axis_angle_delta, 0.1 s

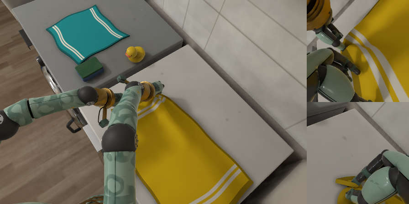R 562 -181 15, 7 6 -100, 69 -72 0, 1, tips 12 23 104, 15 34 102, 5 38 53. L 481 -93 14, -5 -6 -100, -68 73 -1, 39, tips 12 -1 104, 13 -67 105, 5 -37 62. Camera 191 -200 710, 44 2 -90, 15 -99 6

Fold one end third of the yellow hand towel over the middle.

right position: 0.1 0.0 -0.1; rotation: -0.30 -0.77 0.57 0.1; gripper: 0.0; thumb: 0.5 3.4 -1.6; index: 0.7 -2.7 -2.2; middle: 0.0 0.0 0.0
left position: 0.0 -0.1 -0.5; rotation: 0.01 0.03 1.00 2.5; gripper: 3.7; thumb: 0.1 -0.1 0.0; index: 0.0 0.4 0.0; middle: 0.0 0.0 -0.1
